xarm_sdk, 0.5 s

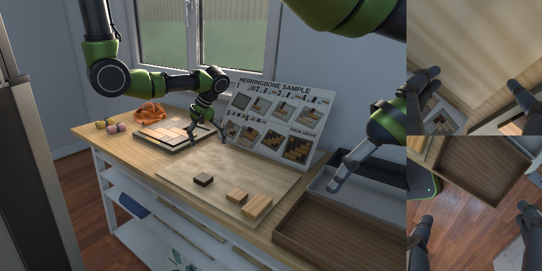R 659 -69 1013, 0 0 -100, 100 0 0, 126, tips 0 -75 146, 12 74 147, -12 74 147. L 348 412 859, 19 0 -98, -98 7 -19, 103, tips 0 61 145, 12 -59 147, -12 -60 147. Base. Camera 384 -430 1269, -6 91 -42, 100 6 -1
right.set_servo_cartesian([658.8, -69.2, 1012.5, -179.8, 0.1, 90.0])
right.set_gripper_position(850)
right.move_thumb(0.0, -74.9, 145.6)
right.move_index(11.5, 73.6, 146.7)
right.move_middle(-11.5, 73.6, 146.7)
left.set_servo_cartesian([348.0, 412.2, 858.7, -168.8, 0.8, -93.9])
left.set_gripper_position(695)
left.move_thumb(0.0, 60.7, 145.2)
left.move_index(11.5, -59.4, 146.6)
left.move_middle(-11.5, -59.6, 146.8)
base.move(0.0, 0.0, 0.0)

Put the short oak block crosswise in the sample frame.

right.set_servo_cartesian([658.7, -69.4, 1012.5, -179.8, 0.1, 90.0])
left.set_servo_cartesian([394.2, 321.8, 868.5, -161.9, -0.1, -70.9])
left.set_gripper_position(699)
left.move_thumb(0.0, 61.0, 145.2)
left.move_index(11.5, -59.7, 146.5)
left.move_middle(-11.5, -59.9, 146.7)
